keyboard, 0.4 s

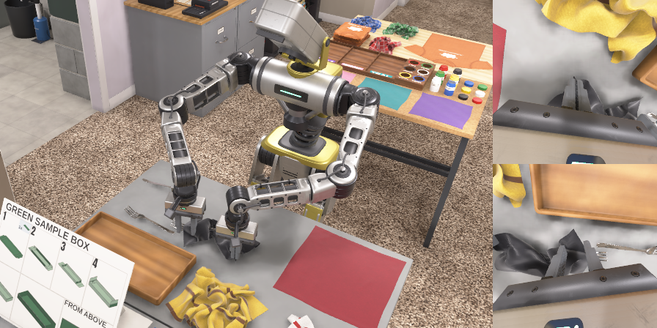R -129 1075 1112, 0 100 1, -98 0 18, 33. L 22 1096 1037, 0 100 0, -97 0 26, 2. Base. Camera 1952, 3 59 80, 100 -5 0

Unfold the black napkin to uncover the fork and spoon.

R> d8 f22 s7 q3 x6 L> d31 r10 s10 e9 z2
